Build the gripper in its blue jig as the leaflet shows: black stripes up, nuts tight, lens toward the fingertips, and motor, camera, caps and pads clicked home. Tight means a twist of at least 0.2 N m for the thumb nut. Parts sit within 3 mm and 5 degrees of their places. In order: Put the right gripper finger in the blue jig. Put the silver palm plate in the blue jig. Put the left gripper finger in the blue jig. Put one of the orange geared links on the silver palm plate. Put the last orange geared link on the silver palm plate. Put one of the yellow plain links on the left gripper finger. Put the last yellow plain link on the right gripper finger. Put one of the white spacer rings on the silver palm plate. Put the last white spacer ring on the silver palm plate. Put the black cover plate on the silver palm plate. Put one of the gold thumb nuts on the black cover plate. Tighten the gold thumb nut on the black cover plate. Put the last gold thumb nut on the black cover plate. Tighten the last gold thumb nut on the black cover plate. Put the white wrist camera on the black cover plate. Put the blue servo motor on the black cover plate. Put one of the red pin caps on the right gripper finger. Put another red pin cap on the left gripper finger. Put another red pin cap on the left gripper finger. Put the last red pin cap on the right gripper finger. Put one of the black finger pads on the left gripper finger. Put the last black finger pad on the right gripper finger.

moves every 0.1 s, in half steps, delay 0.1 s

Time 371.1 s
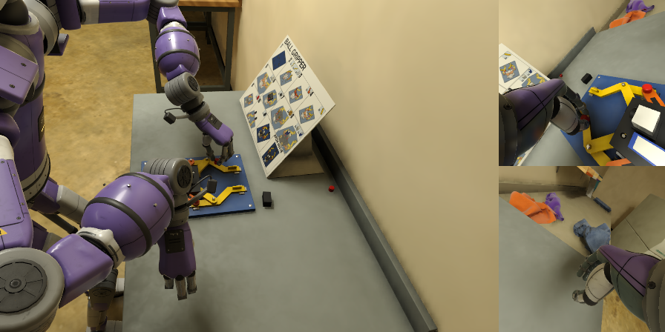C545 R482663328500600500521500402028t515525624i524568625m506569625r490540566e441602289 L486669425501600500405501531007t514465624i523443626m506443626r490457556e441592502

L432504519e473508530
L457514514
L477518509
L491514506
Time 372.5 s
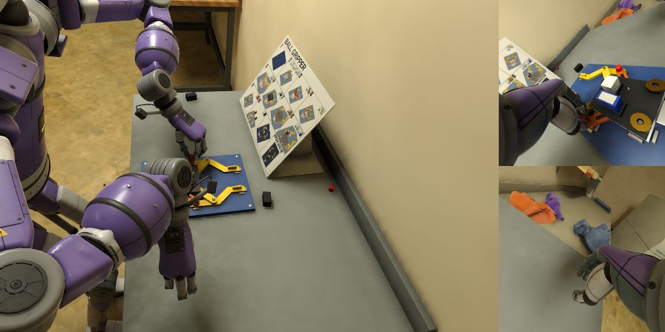C545 R482663328500600500521500402028t515525624i524568625m506569625r490540566e441602289 L472672429500600501405500531007t514465624i523443626m507443626r490457556e437595506

L501506498t503485495
L501506498
L502508501
hold
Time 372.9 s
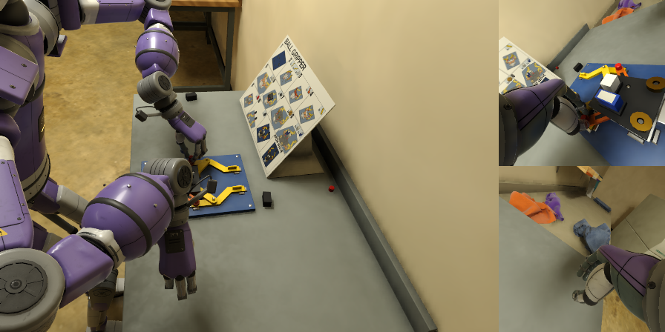C545 R482663328500600500521500402028t515525624i524568625m506569625r490540566e441602289 L473673429501600501405500531007t514465624i523443626m507443625r490457556e437596505

hold
hold
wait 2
Lt503479492i498512495m499509496
Lt503477491i498513494m499510495
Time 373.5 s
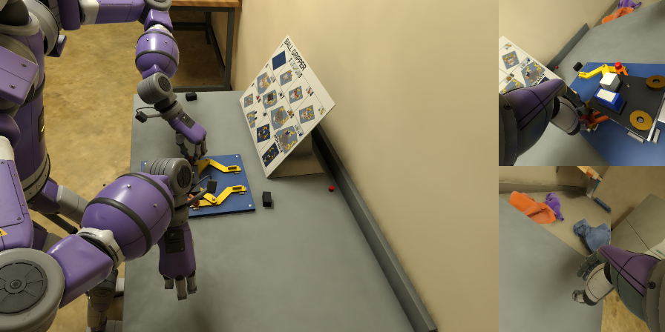C545 R482663328500600500521500402028t515525624i524568625m506569625r490540566e441602289 L473674429501600501405500531007t515466624i523443626m507444625r490457556e437596505

L500506500
L500512500
L500514500
L500516500
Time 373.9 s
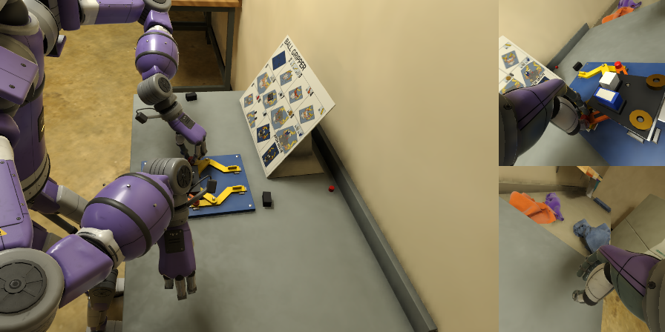C545 R482663328500600500521500402028t515525624i524568625m506569625r490540566e441602289 L473675429501600501405501531006t515466624i525445625m506445625r490457556e437597505

hold
Li497510496m499507497
hold
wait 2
L502504501
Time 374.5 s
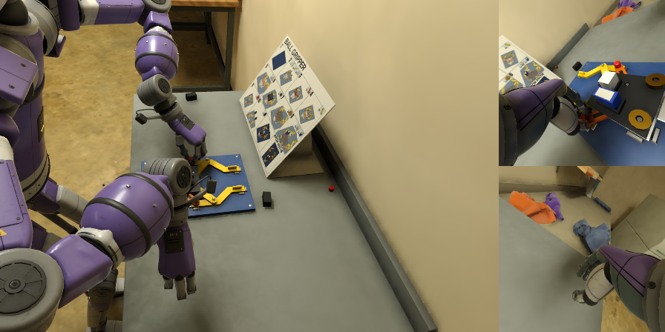C545 R482663328500600500521500402028t515525624i524568625m506569625r490540566e441602289 L472675429501600501405501531005t514466624i524445625m505446624r490457556e437598505

L502498501
L503494499t504476490
L503492499
hold
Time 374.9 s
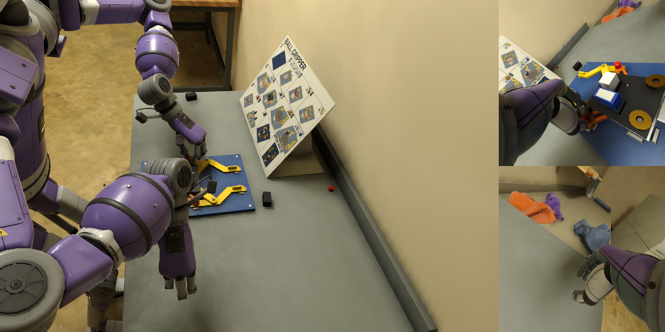C545 R482663329500600500521500402028t515525624i524568625m506569625r490540566e441602289 L472675429500600501405500531006t514465624i524444625m505445625r490457556e437597505

Li497512495
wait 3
L502500501t502488496i498506498m500504498
L502504501t500501500i500501500m500501500
Li500499500m500499500
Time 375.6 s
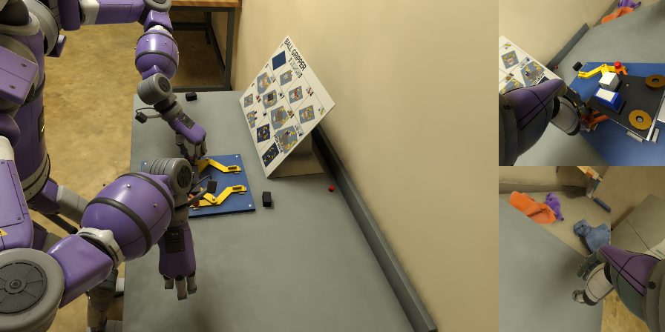C545 R482663328500600500521500402028t515525624i524568625m506569625r490540566e441602289 L472675429501600501405500531007t514466624i524444625m505445625r490457556e437597505

Lt500501500i500498500m500498500
Lt500501500i500497500m500497500
L500498500t500501500i500497500m500497500
Lt501507499i500491500m500490500r500502504
